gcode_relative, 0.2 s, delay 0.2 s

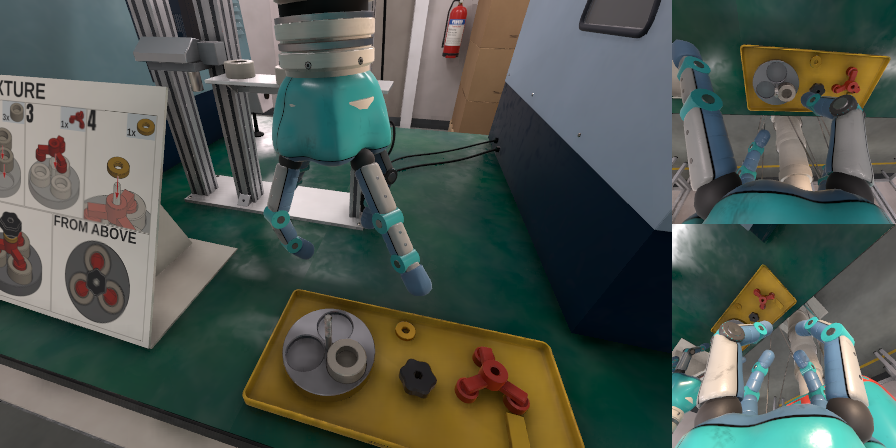R 312 -176 297, -1 1 -100, -100 4 1, 38, tips 0 -26 123, 26 0 123, 0 26 123, -26 0 123. L 364 56 174, -3 -7 -100, 72 -70 3, 53, tips 0 33 123, 94 0 111, 0 -33 123, -92 0 112. Base. Head 12 36. Camera 162 18 331, 79 16 -59, 20 -98 0

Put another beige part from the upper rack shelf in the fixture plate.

T1 G91 G1 X0.0 Y0.0 Z0.0 A0.0 B0.0 C0.0 S38.2
T2 G91 G1 X7.5 Y3.1 Z21.5 A-0.5 B0.5 C8.0 S52.6
